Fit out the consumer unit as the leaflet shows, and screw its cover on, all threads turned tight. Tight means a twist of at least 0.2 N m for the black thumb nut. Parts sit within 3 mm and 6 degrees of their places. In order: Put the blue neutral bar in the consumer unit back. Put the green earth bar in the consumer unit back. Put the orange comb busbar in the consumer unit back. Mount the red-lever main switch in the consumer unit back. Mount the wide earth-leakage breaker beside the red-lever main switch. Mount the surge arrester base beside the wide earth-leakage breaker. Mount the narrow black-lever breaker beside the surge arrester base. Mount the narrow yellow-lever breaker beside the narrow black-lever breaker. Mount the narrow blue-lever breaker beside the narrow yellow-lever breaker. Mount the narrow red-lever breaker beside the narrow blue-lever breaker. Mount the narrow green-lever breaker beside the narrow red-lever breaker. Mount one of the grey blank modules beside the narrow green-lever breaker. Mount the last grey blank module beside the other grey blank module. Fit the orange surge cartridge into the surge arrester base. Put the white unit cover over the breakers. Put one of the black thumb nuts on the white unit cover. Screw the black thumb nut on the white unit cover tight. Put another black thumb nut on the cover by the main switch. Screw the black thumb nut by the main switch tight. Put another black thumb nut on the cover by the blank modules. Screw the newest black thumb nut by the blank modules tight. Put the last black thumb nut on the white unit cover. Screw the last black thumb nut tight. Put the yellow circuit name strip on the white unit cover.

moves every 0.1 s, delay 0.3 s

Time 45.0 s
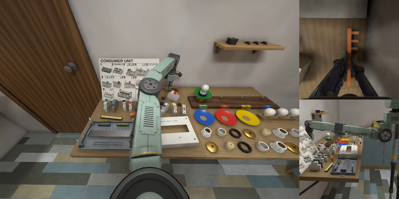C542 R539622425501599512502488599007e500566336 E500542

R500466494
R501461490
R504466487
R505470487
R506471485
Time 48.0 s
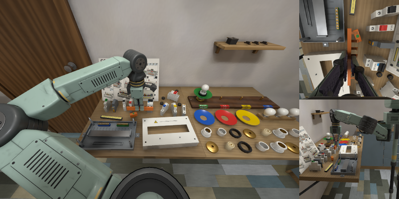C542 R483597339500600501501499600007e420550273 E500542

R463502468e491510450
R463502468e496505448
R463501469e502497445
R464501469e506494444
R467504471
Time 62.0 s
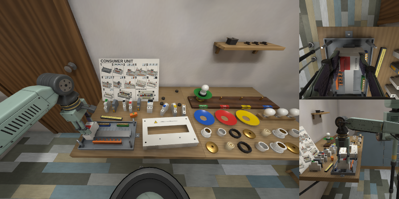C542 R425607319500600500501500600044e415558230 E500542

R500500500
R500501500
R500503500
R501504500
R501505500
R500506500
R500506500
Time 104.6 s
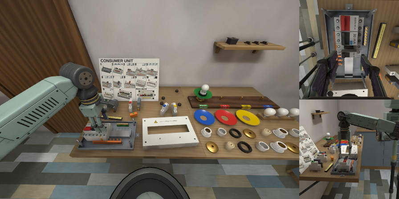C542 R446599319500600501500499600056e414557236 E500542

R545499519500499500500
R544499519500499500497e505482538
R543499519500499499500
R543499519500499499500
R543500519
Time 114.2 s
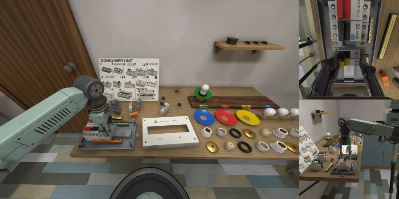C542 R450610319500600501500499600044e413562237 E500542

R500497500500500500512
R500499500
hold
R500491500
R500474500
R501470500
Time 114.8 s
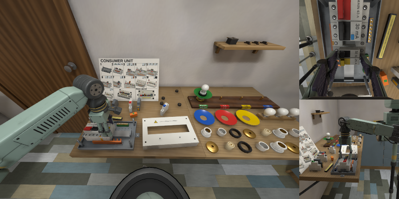C542 R450609319500600501500499600056e413562238 E500542

R501484500
hold
hold
hold
R517500509500504500504e500493516
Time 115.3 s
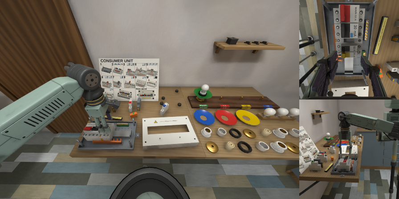C542 R450600319500600501500499600056e414557238 E500542

R535499519500508500500
R544500524500511500500
R543501524500511500497
R542500525500510500500
R541500524500510500500
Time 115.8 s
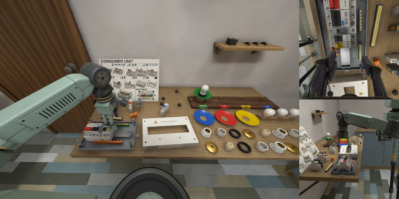C542 R464601327500600500512500599060e414555250 E500542

R542499524500511499500
R544498524500511499500
R544498525501510499500
R542499525501510500500
R541499523501510500500
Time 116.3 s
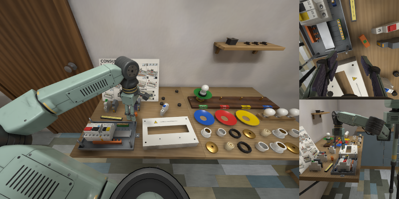C542 R485600339500600499529501596058e421551276 E500542

R543499523501510500500
R543499523501510499500
R543498525500511499500
R542498525500511500500
R541500524501510500500
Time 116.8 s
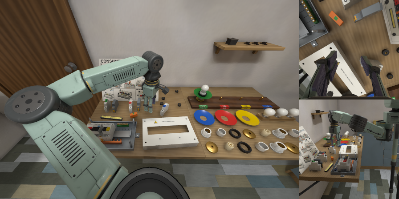C542 R507600352500600500546500589058e434549299 E500542

R530509517501506499500
R517519510
R506528504
R503530500
R501524499
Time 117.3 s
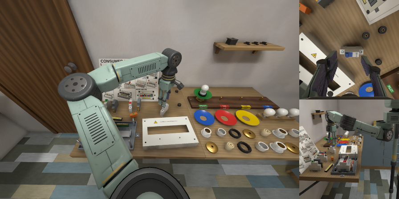C542 R524603362500600499558500582058e448550314 E500542

R500516499
R499507500
R500502500
R500500500
hold
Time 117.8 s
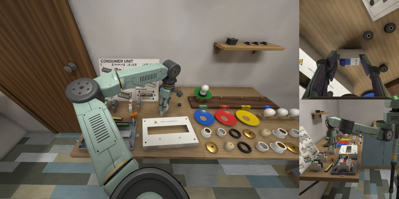C542 R525614362501600500558500582058e447555315 E500542

R500500500500500500460
R499500501500500500460
R499500502500500500460
R499500502500500500460
R500500501500500500460
R500500500500500501490
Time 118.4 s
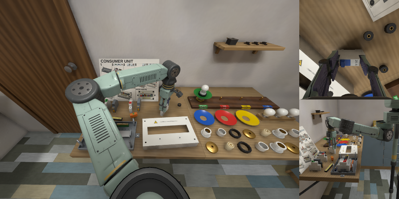C542 R525614362501600500558500582045e447555315 E500542

R500500500500500501490
R500500500500500500490
hold
hold
R500485500
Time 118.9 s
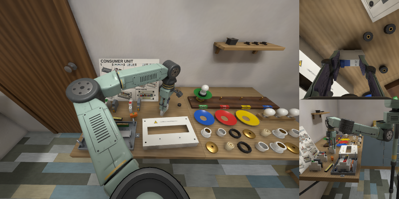C542 R525614362500600500558500582044e448555316 E500542

R500470500
R501460499
R501458497
R500458495
R497462493e502479490
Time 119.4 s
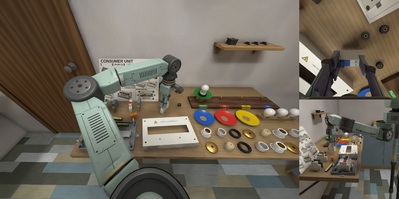C542 R525603362501600500558499582044e448551314 E500542

R483476486500496500500
R469490478500492500500
R459498476500489500500
R458500477499489500500
R457501477499489500500
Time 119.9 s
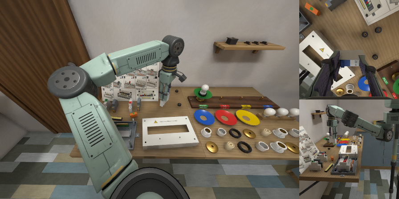C542 R518587356500600501553499585044e444542306 E500542

R458500477499490500500
R458500477499490500500
R459500477499490501500
R458500475499489501500
R459499475499489500500
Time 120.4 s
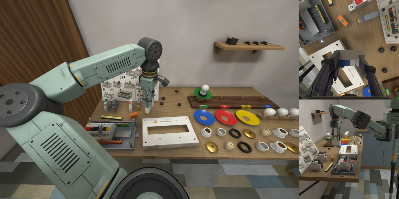C542 R494588342501600501534499594044e428544286 E500542

R459499475500489500500
R460499475500490500500
R461499475499490501500
R459500475499490500500
R459500476499490500500e495505454
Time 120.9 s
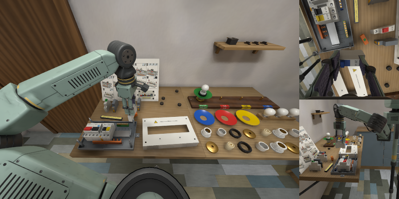C542 R475587330500600501517499598044e418548263 E500542

R461501477499490500500e502492451
R476508487500494501500
R490517496500498501500e500501487
R497522501
R497522501
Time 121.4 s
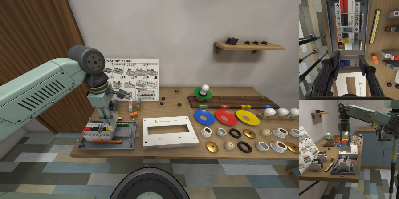C542 R456589319500600501501499600044e416550241 E500542

R498520500
R500519500
R501518500
R501516500
R500510500
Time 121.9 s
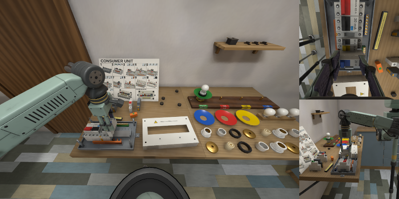C542 R455601319500600500501500600044e415554239 E500542

R500503500
hold
hold
R499505499
R499510499
R499509500
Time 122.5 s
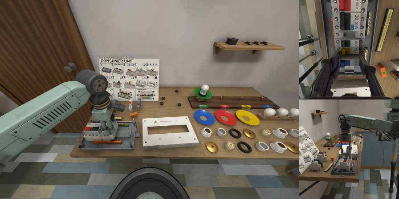C542 R455605319500600500501500600044e414556239 E500542

R499504501
R500502501
R500502500
R500503500
R500504500
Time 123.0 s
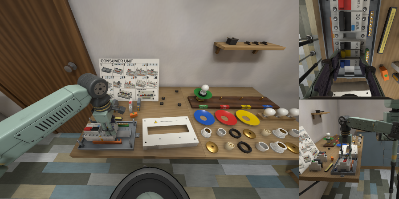C542 R454608319500600500501500600044e414558239 E500542

R500505500
R500506500
R499505500
R500506500
R500507500
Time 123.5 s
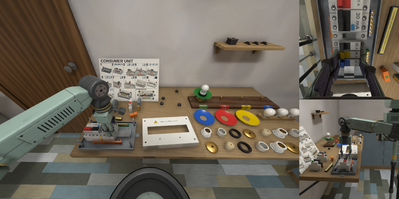C542 R454610319500600501501499600044e413559239 E500542

hold
hold
R501502499
R501497499
R501496499
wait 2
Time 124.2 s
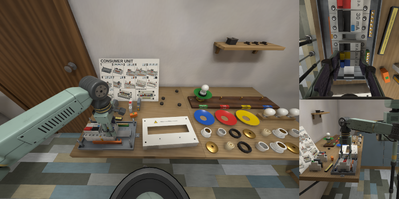C542 R454610319500600501500499600044e414559238 E500542

R501496499499500500514
R501496499499500500512
R501497499
hold
R500491500
R500473500
R501470500
